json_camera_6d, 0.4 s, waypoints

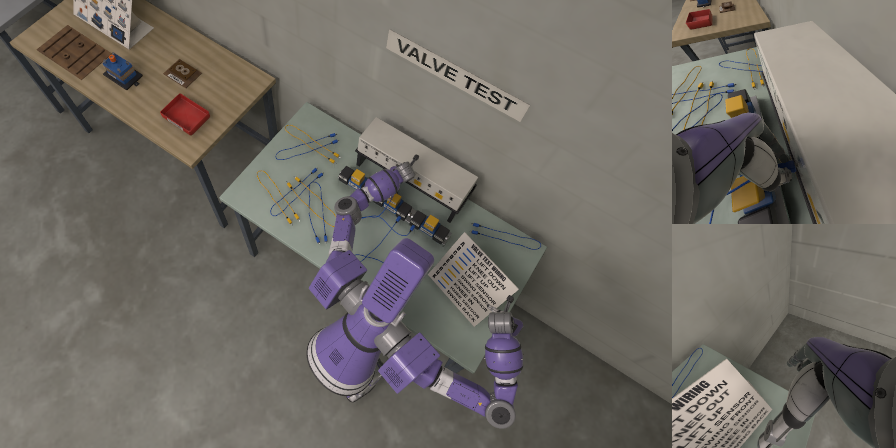R 605 332 1854, -10 -14 98, 84 52 16, 71, tips 16 -12 123, 15 105 124, 6 44 75, -10 40 66. L 307 -206 2309, 50 27 82, 76 32 -57, 0, tips 12 -37 124, 16 -59 125, 6 -45 63, -10 -43 56. Base. Camera 2198, 2 -41 -91
{"right": {"position": [0.605, 0.332, 1.854], "rotation": [0.534, -0.843, -0.063, 0.839, 0.519, 0.162], "gripper": 0.071, "thumb": [0.016, -0.012, 0.123], "index": [0.015, 0.105, 0.124], "middle": [0.006, 0.044, 0.075], "ring": [-0.010, 0.040, 0.066]}, "left": {"position": [0.307, -0.206, 2.309], "rotation": [0.414, -0.909, 0.043, 0.760, 0.319, -0.566], "gripper": 0.000, "thumb": [0.012, -0.037, 0.124], "index": [0.016, -0.059, 0.125], "middle": [0.006, -0.045, 0.063], "ring": [-0.010, -0.043, 0.056]}, "base": [0.000, 0.000, 0.000]}

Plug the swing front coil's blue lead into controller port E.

{"right": {"position": [0.606, 0.331, 1.856], "rotation": [0.534, -0.843, -0.061, 0.839, 0.519, 0.163], "gripper": 0.071, "thumb": [0.016, -0.012, 0.123], "index": [0.015, 0.106, 0.124], "middle": [0.006, 0.044, 0.074], "ring": [-0.010, 0.041, 0.066]}, "left": {"position": [0.308, -0.204, 2.309], "rotation": [0.414, -0.910, 0.035, 0.756, 0.322, -0.570], "gripper": 0.000, "thumb": [0.015, -0.044, 0.122], "index": [0.017, -0.051, 0.123], "middle": [0.006, -0.045, 0.062], "ring": [-0.010, -0.043, 0.056]}, "base": [0.000, 0.000, 0.000]}
